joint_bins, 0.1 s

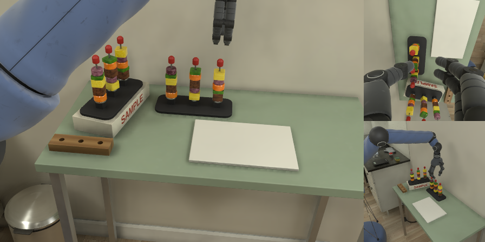R joints -24 135 10 88 -69 42 -65, 708 -671 276, 0 3 -100, -100 10 0, 45, tips 0 -34 176, 15 33 178, -15 33 178. Torso joints 606. Base. Camera -336 -565 674, 83 0 -56, 1 -100 1

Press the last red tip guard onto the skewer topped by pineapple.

139 123 127 139 121 122 129 75 128 128 128 128 128 128 128 128 128 128 128 128 128
